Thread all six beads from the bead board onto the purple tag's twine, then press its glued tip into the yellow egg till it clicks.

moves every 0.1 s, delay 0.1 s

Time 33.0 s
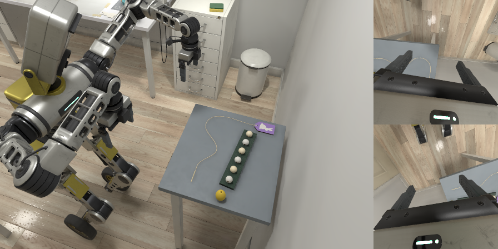C551 R448691394500600500544500590110e412659336 L505707491500600500544500590110e450656537

hold
R500498500 L500498500
R500491500e500491500 L500492500e500491500
R500483500e500482500 L500483500e500482500
R500477500e500478500 L500477500e500478500
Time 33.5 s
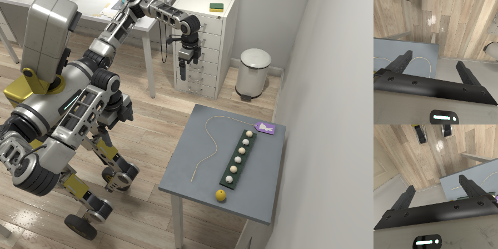C551 R448686395500600500544500590110e412655336 L505703491500600500544500590110e450652537

R500474500e500477501 L500474500e500477499
R500475500e500477501 L500475500e500477499
R500479500e500479500 L500478500e500479500
R500480500e500480500 L500480500e500480500
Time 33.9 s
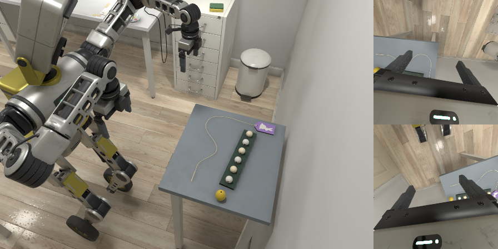C551 R448676395500600500544500590110e412645337 L505692491500600500544500590110e450642537

R500480500e500480500 L500481500e500480500
R500482500e500481499 L500482500e500481500
R500488500e500484498 L500488500e501484501
L500496500
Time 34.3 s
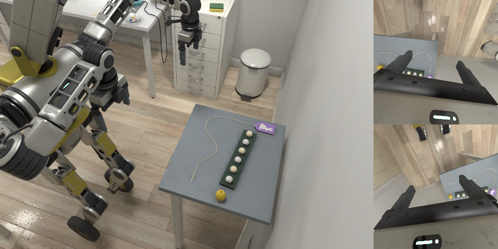C551 R448668395500600500544500590110e412636336 L505684491500600500544500590110e450634537

R500500500
hold
hold
hold
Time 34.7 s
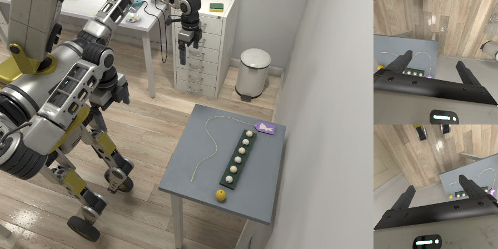C551 R448668394500600500544500590110e412636336 L505684491500600500544500590110e450634537

hold
B501500504
B502500510
B503500517
B504500522
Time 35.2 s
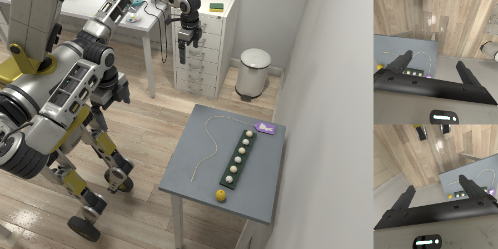C551 R450668396500600500541500591110e416636337 L505684494500600500541500591110e448634539

B505500528
L500500501 B506500534
B507500540
R500500501 B508501545
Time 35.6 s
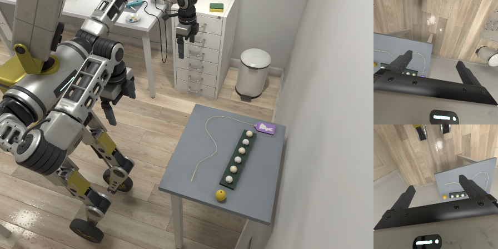C551 R455668402500600500533500594110e428636341 L501684505500600500533500594110e440634545

B509501550
B510500555
L499500500 B511500559
B511501564
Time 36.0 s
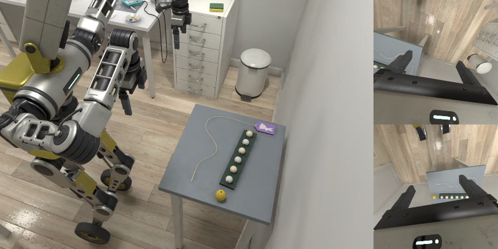C551 R465668416500600500516500599110e448636349 L491684525500600500516500599110e425634553

R501500501 L500500501 B512501568
B513501571
R500500500 B513501574
B514501577
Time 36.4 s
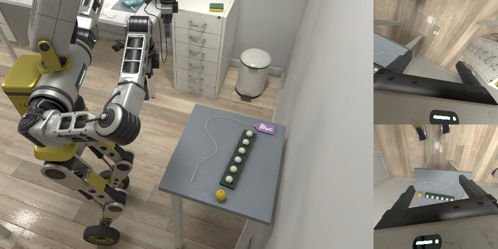C551 R473668432500600500497500600110e471636366 L477684544500600500497500600110e404634559

B514501579
B514501580
B515501582
B515501583
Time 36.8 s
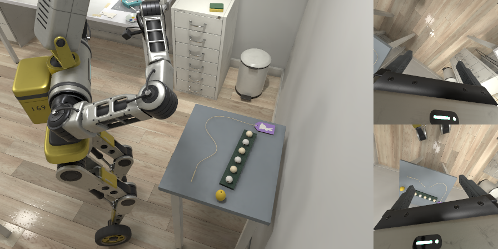C551 R477668454500600500473500596110e492636390 L454684563500600500472500596110e379634561

L500500500 B515501584
B515501584
B515501583
B515501582
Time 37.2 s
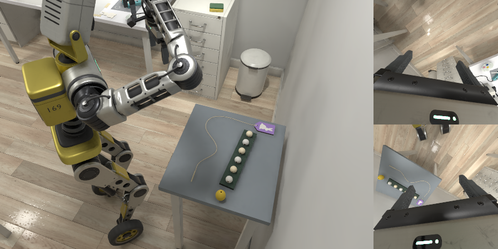C551 R476668477500600500449500586110e507636419 L426684577500600500449500586110e354634555

B514501581
B514501579
B514501576
B513501574
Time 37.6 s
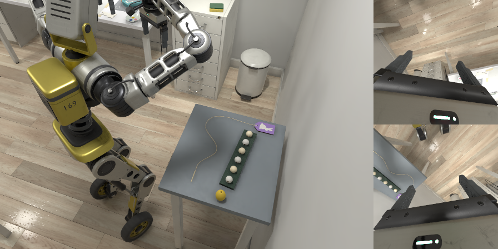C551 R468668501500600500427500569110e513636450 L392684584500600500427500568110e332634545

B512501571
B512501567
B512501563
B511501560
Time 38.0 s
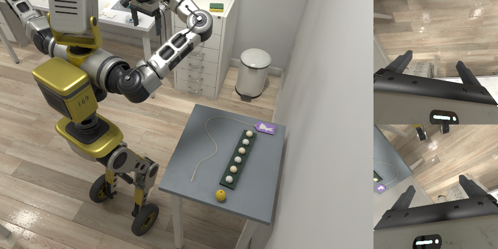C551 R459668516500600500416500554110e513636476 L369684583500600500416500554110e316634532

B510500555
B509500550
B508500545
L501500500 B507501539
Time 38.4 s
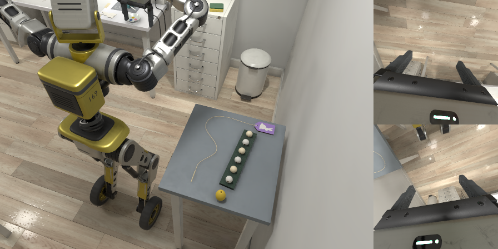C551 R450668527500600500408500539110e509636496 L350684578500600500408500539110e306634519

B506500533
B505500528
B504500522
R501500500 B503500516
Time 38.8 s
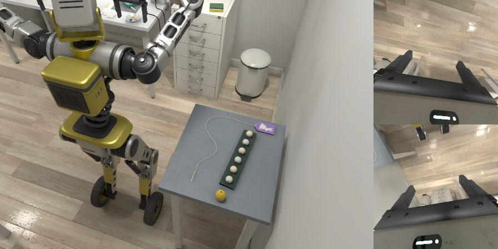C551 R443668533500600500405500530110e505636507 L339684574500600500405500530110e301634512

R501500500 L501500501 B501500510
hold
B501500497
B502500489
